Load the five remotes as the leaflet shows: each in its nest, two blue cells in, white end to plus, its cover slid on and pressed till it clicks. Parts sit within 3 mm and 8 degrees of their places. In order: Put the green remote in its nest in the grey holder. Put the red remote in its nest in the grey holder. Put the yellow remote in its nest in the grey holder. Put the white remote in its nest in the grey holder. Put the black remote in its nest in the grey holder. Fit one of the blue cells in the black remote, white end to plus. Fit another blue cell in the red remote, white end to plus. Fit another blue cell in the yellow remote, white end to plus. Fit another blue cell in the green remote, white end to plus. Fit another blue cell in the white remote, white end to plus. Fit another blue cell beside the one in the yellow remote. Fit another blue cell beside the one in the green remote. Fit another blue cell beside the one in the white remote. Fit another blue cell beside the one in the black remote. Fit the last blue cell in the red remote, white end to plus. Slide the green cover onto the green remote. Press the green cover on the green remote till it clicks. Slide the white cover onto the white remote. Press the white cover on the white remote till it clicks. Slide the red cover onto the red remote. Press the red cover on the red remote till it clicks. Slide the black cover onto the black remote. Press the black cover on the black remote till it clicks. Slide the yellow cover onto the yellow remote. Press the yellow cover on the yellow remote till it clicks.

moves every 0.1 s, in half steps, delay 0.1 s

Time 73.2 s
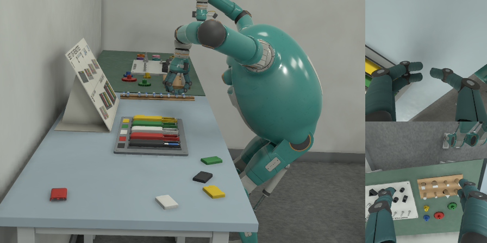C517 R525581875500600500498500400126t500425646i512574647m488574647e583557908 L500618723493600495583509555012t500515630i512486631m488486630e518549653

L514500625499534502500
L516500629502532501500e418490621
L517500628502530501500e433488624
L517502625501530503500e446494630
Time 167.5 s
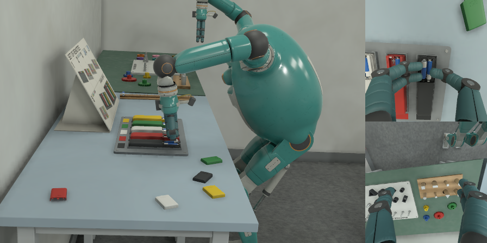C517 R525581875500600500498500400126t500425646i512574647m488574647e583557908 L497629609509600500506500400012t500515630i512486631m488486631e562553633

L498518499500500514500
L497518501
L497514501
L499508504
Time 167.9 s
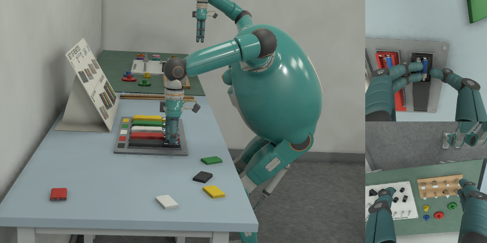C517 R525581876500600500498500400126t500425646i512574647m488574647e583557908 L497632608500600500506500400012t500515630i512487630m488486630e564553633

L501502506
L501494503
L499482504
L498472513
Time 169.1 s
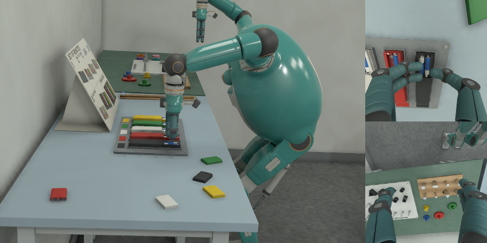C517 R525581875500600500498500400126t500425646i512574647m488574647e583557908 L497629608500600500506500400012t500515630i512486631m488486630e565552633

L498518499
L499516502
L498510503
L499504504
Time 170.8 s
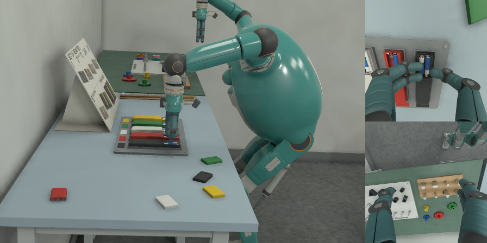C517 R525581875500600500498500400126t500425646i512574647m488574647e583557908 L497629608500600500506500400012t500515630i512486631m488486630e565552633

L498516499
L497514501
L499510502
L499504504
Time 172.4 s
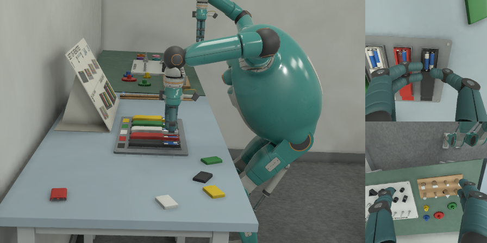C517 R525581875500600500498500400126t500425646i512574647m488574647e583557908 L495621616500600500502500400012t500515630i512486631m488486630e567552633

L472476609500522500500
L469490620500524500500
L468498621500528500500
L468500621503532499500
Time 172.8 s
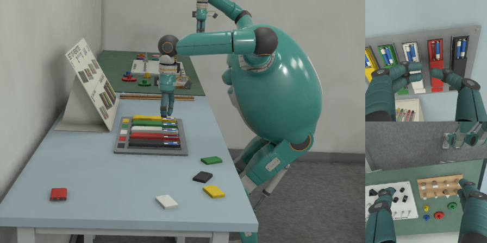C517 R525581875500600500498500400126t500425646i512574647m488574647e583557908 L490618638500600499487499401012t500515630i512486631m488486630e565551633

L468502621503532499500
L467502623501532498500
L466500625500536500500
L464498623502536501500e418510521
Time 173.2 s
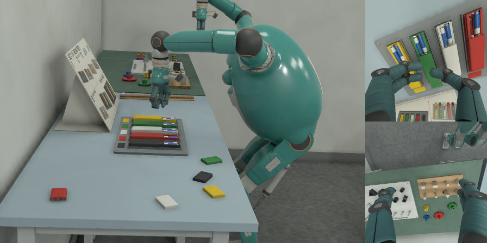C517 R525581875500600500498500400126t500425646i512574647m488574647e583557908 L482618667500600499459499409012t500515630i512486631m488486630e549554635

L466500622502536501500e415504529
L467500620500538500500
L468502621500538500500
L470502622503538499500
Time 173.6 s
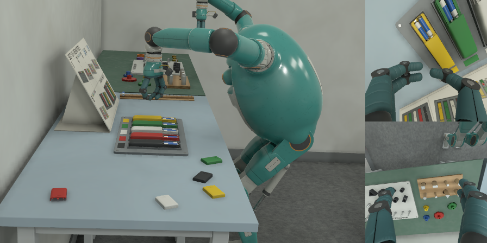C517 R525581875500600500498500400126t500425646i512574647m488574647e583557908 L474618694500600499435499424012t500515630i512486631m488486630e529556643

L469500620503536499500
L467500620500536500500e413508571
L464500621500536500500e415506582
L462498619502536501500e423506588
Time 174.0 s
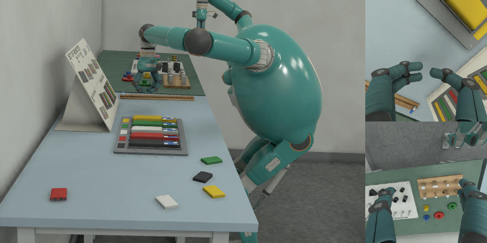C517 R525581875500600500498500400126t500425646i512574647m488574647e583556908 L467618720500600500417500444012t500515630i512486631m488486630e509558659

L458500619502534501500e431508594
L452500617500534500500e434508605
L445496613499532502500e444504614
L439496608501530503500
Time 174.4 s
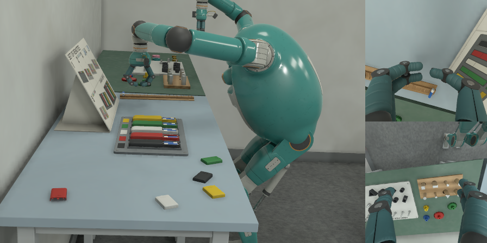C517 R525581875500600500498500400126t500425646i512574647m488574647e583557908 L457618746501600499406501467012t500515630i512486631m488486630e495559682

L431504601502528501500
L428516589502524501500
L441536566501518503500
L461550543501514503500
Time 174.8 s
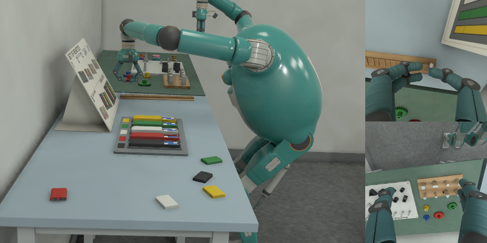C517 R525581876500600500498500400126t500425646i512574647m488574647e583557908 L444620764501600500401501483012t500515630i512486631m488486630e490562702

L480546518
L493534503
L499518497
hold
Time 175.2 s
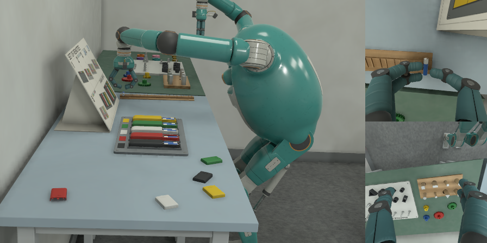C517 R525581875500600500498500400126t500425646i512574647m488574647e583557908 L441629767500600500401500488012t500515630i512486631m488486630e489568711

hold
hold
L500514500500502500500
L500526500
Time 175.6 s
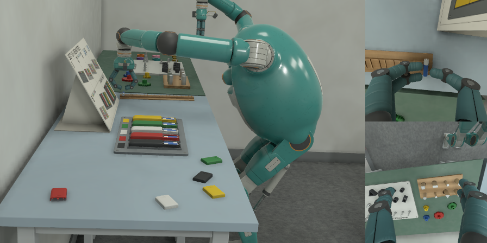C517 R525581875500600500498500400126t500425646i512574647m488574647e583557908 L440630767500600500401500488012t500515630i512486631m488486630e489568710

L499528502
L499520502
L502514501
hold
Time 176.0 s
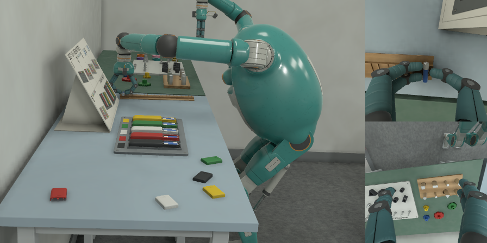C517 R525581875500600500498500400126t500425646i512574647m488574647e583557908 L440635768500600500401500489012t500515630i512486631m488486630e489571711

L500500500
hold
Lt500495500i500504500m500504500
Lt500494500i500505500m500505500
Lt500494500i500505500m500505500
Lt500501500i500502500m500505500
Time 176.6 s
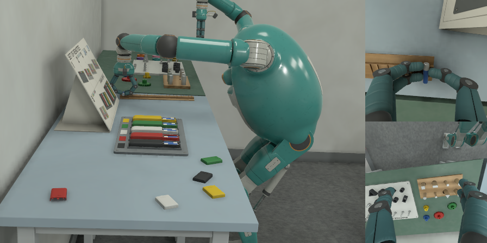C517 R525581875500600500498500400126t500425646i512574647m488574647e583557908 L440635768500600500401500488005t500511630i512489631m488489631e489571711

Lt500499499i500501499m500501499
Lt500497497i500502498m500502498
hold
Lt500496498i500503499m500503499
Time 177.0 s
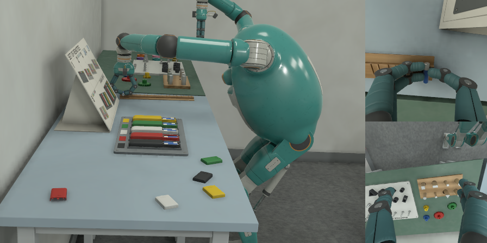C517 R525581875500600500498500400126t500425646i512574647m488574647e583557908 L440634768500600500401500488005t500511629i512490631m488490631e489571711

Lm500503498
Lt500496498i500504498m500504498
Lt500495497
L500498500
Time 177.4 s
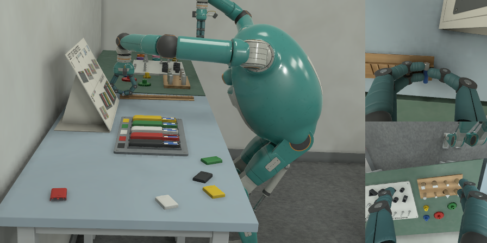C517 R525581875500600500498500400126t500425646i512574647m488574647e583557908 L440634768500600500401500488004t500511629i512490631m488490631e489571711

L500480500
L503456495500498500500
L514430476498490499500
L527418453496480499500
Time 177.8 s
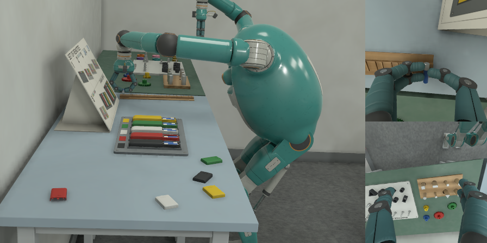C517 R525581876500600500498500400126t500425646i512574647m488574647e583557908 L441628767500600500401500487004t500511630i512490631m488490631e489566708

L545438424496474499500
L559470402496472499500
L563490390495468497500
L558494390493466496500
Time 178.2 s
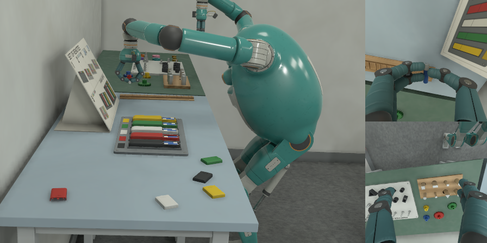C517 R525581875500600500498500400126t500425646i512574647m488574647e583557908 L451617749500600497405499468004t500511630i512490631m488490631e494559686

L553498383495464494500e547486399
L547502377495462494500e554486403
L546504379493460493500e557490413
L547506382493460493500
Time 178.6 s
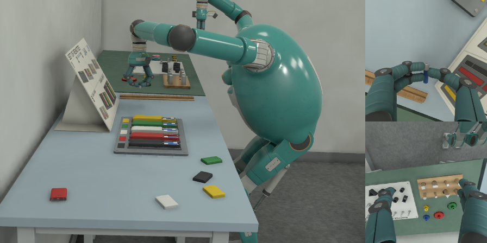C517 R525581875500600500498500400126t500425646i512574647m488574647e583557908 L463616724504600493418500443004t500511630i512490630m488490631e505556665

L545504383493460493500
L544498385495458494500
L542500386495458494500
L541502383495460494500
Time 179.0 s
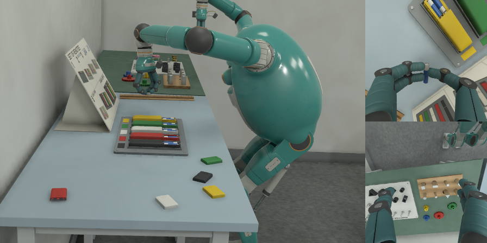C517 R525581875500600500498500400126t500425646i512574647m488574647e583557908 L473617698511599491439500421004t500511630i512490630m488490631e521556649

L541504383496460492500
L538502383496460492500
L539502382496462492500
L540502380497464493500
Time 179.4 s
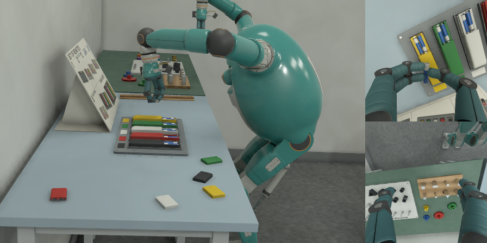C517 R525581875500600500498500400126t500425646i512574647m488574647e583557908 L482617672519598493466500406004t500511630i512490630m488490631e538555639

L542502381497466493500
L545502381498466492500
L544506382499470494500
L542512388499474494500
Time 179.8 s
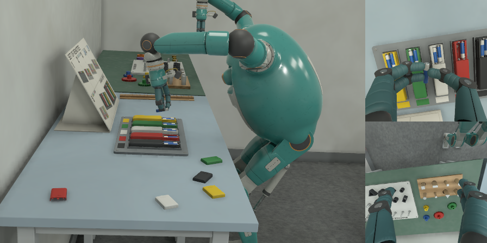C517 R525581875500600500498500400126t500425646i512574647m488574647e583557908 L491618646525597498491501400004t500511630i512490630m488490631e551554635

L534526412498480496500
L522538435499484497500
L510538468498492499500
L501532491
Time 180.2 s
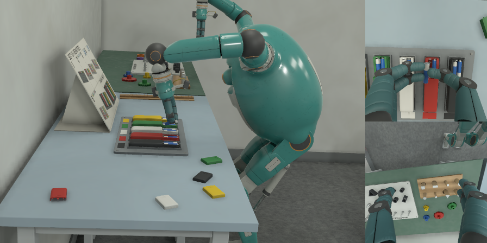C517 R525581875500600500498500400126t500425646i512574647m488574647e583557908 L498624629528596502506500400004t500511630i512490630m488490631e555554634

L499520502
hold
hold
hold
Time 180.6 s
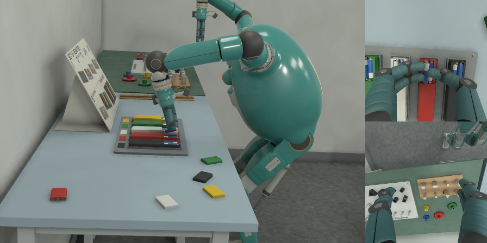C517 R525581875500600500498500400126t500425646i512574647m488574647e583557908 L498628629528596501506500400004t500511630i512490630m488490631e554555634

L502508501501500498500
L502516501
L502518501
L500512500m500505497
L497508501
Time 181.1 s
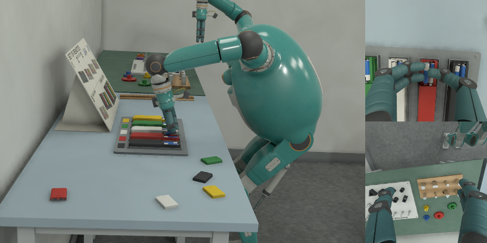C517 R525581875500600500498500400126t500425646i512574647m488574647e583557908 L498631629529596502506500400004t500511630i512490630m488490631e553555634

L496504499
L496502499
hold
L498498499
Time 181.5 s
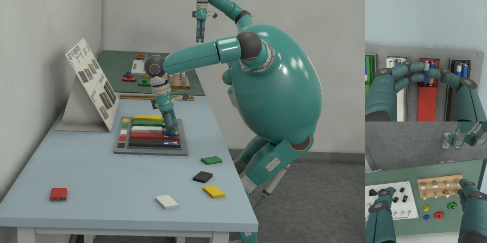C517 R525581875500600500498500400126t500425646i512574647m488574647e583557908 L497632629529596502506500400004t500511630i512490630m488490631e553556634

hold
hold
hold
Lt500497499i500502500m500502499
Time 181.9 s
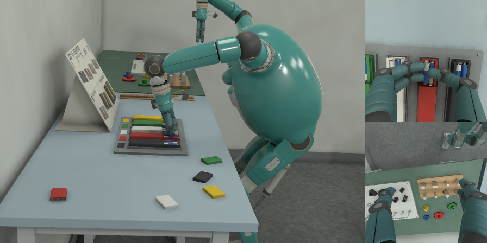C517 R525581875500600500498500400126t500425646i512574647m488574647e583557908 L497631629529596502506500400004t500511630i512490630m488490631e552556634

Lt500499500i500501500m500501500
Lt500502500i500498500m500498500
Lt500503500i500497500m500497500
Lt500504500i500496500m500496500
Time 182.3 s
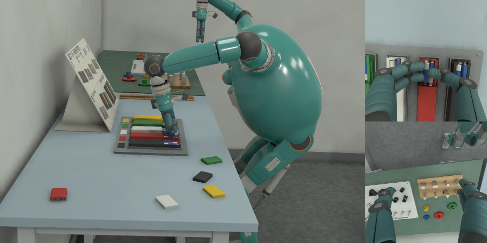C517 R525581875500600500498500400126t500425646i512574647m488574647e583557908 L497631629529596502506500400007t500513630i512489631m488489631e552556634

hold
hold
hold
L500496500499500504500
L502488501500500514500
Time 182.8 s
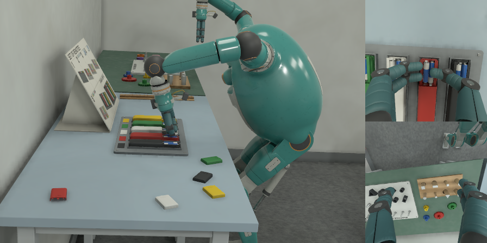C517 R525581875500600500498500400126t500425646i512574647m488574647e583557908 L497631629528596502506500400012t500515630i512486631m488486631e553555634

L500486493499500526500
L499488477497500532500
L498498474497500532500
L499512487499500523500
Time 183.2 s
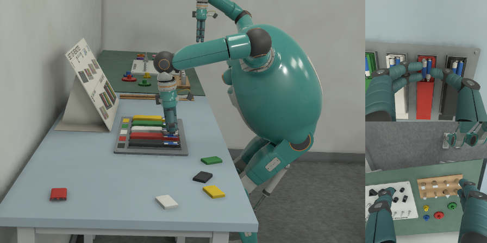C517 R525581875500600500498500400126t500425646i512574647m488574647e583557908 L497629626509600500506500400012t500515630i512486631m488486631e565551633

L498520499500500514500
L497518501
L500514500
L501510503
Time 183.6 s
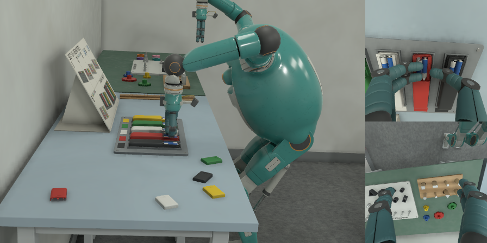C517 R525581876500600500498500400126t500425646i512574647m488574647e583557908 L496632625500600500506500400012t500515630i512486630m488486631e567551633

L499502504
L501494503
L499482504
L498472513
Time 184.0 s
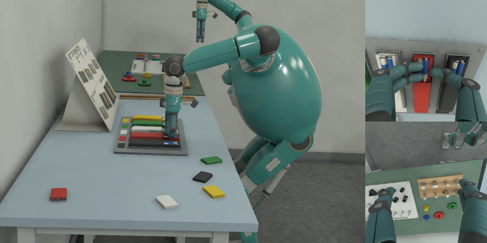C517 R525581875500600500498500400126t500425646i512574647m488574647e583557908 L496632626500600500506500400012t500515630i512486631m488486630e567550634

L499478516
L502490508
L500498500
hold
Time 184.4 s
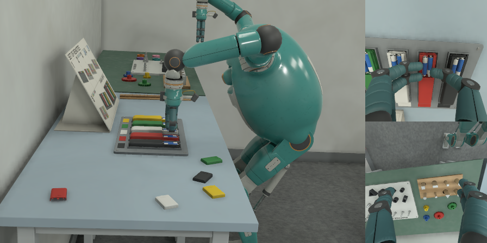C517 R525581876500600500498500400126t500425646i512574647m488574647e583557908 L496628628500600500506500400012t500515630i512486631m488486631e568550634

hold
L500482500t500508500i500492500m500492500
L503462495t500516500i500484500m500484500
L525452471500492500500t500516501i500484500m500484500
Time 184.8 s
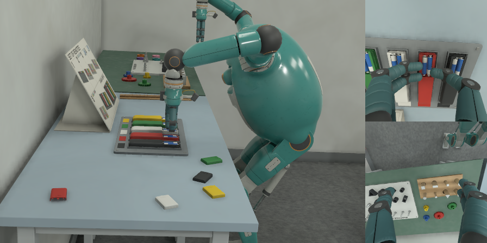C517 R525581875500600500498500400126t500425646i512574647m488574647e583557908 L496625628500600500506500400021t500520630i512482631m488482631e569549634

L548456441500482500500e544494503
L564472420500476500500t500504500
L572492411500472500500
L577502408500470500500
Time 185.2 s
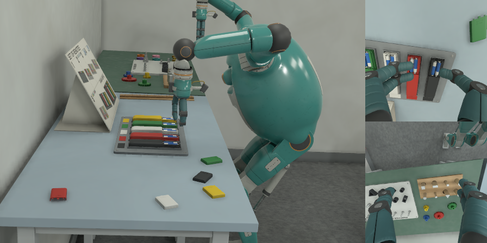C517 R525581875500600500498500400126t500425646i512574647m488574647e583557908 L507618614500600500520500402047t500533630i512469631m488469631e579547635

L575504408500470500500t500500499
L572514411500470500500e521504502
L566526421498474499500e513510499
L543542447498480499500
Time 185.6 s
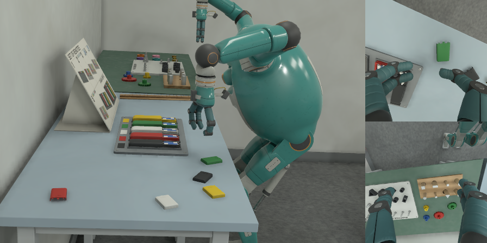C517 R525581876500600500498500400126t500425646i512574647m488574647e583557908 L523620595499600501541501409047t500532629i512468631m488468631e584547636

L521554476498486499500
L506546492
L500532500
L501516503500500500500
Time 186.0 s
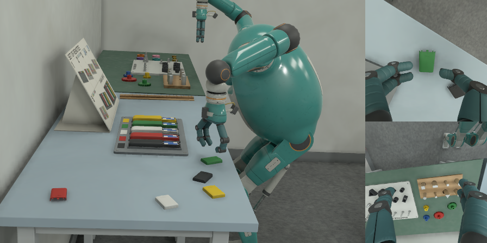C517 R525581875500600500498500400126t500425646i512574647m488574647e583557908 L527630589500600500548500413047t500532629i512468631m488468631e582548635

hold
L500500500
hold
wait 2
L503514499
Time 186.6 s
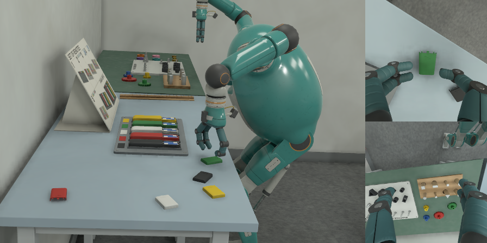C517 R525581875500600500498500400126t500425646i512574647m488574647e583557908 L527631590500600500549500413047t500532629i512468631m488468631e581548635

L504526498
L503528499
L502524501
L500514500
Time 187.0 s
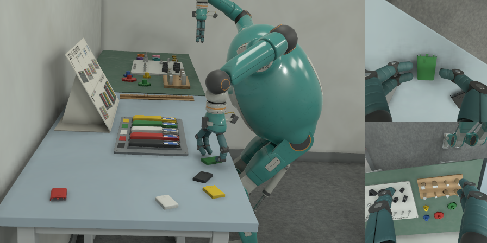C517 R525581875500600500498500400126t500425646i512574647m488574647e583557908 L528636589500600500549500413047t500532629i512468631m488468631e580549635

hold
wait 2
Lt500496500i500505500m500505500
hold
Lt500494500i500505500m500505500
